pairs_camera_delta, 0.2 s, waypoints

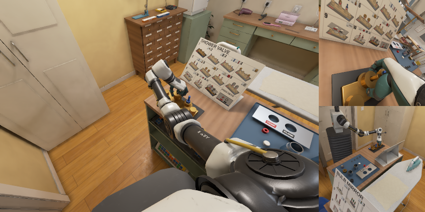R 114 -76 811, 0 64 77, 100 -1 1, 44, tips 8 17 124, 25 75 125, 7 76 126, -10 43 56, -22 42 51. Base. Head -25 50. Camera 643, 0 -63 -77

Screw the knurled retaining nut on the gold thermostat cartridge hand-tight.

position x=-1 y=-1 z=+1 rotation rx=-0.1 ry=-0.4 rz=+0.3 grip=+2 thumb thumb_x=+4 thumb_y=+5 thumb_z=+0 index index_x=-1 index_y=-1 index_z=+0 middle middle_x=-1 middle_y=+0 middle_z=-1 ring ring_x=+0 ring_y=-1 ring_z=+5 little little_x=+1 little_y=-1 little_z=+4 | base forward=+0 left=+0 turn_left=+0.0 | head pan=+0.1 tilt=+0.0
